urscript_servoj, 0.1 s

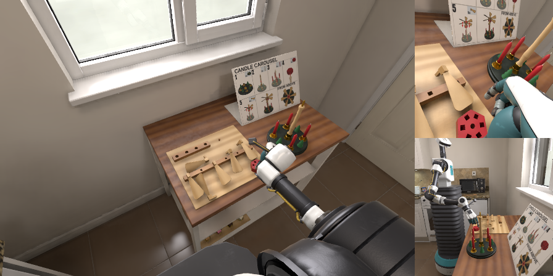R joints -12 33 93 2 -53 77, 395 -480 847, 21 14 -97, 54 -84 0, 52, tips 15 1 124, 15 93 125, 7 44 74, -10 41 66, -21 39 60. Torso joints 461. Base. Head -28 49. Camera 59 -42 1560, 58 -31 -75, -47 -88 0
servoj([-0.2075, 0.5837, 1.6241, 0.0377, -0.9206, 1.3375])
rq_move(118)
set_thumb([0.015, 0.001, 0.124])
set_index([0.015, 0.093, 0.125])
set_middle([0.007, 0.044, 0.074])
set_ring([-0.010, 0.041, 0.066])
set_little([-0.021, 0.039, 0.060])
set_torso([0.461])
set_base([0.000, 0.000, 0.0000])
set_head([-0.4865, 0.8499])

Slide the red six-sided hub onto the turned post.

servoj([-0.2193, 0.5773, 1.6402, 0.0314, -0.9217, 1.3362])
rq_move(116)
set_thumb([0.015, 0.002, 0.124])
set_index([0.014, 0.092, 0.125])
set_ring([-0.010, 0.041, 0.065])
set_base([0.000, 0.000, -0.0004])
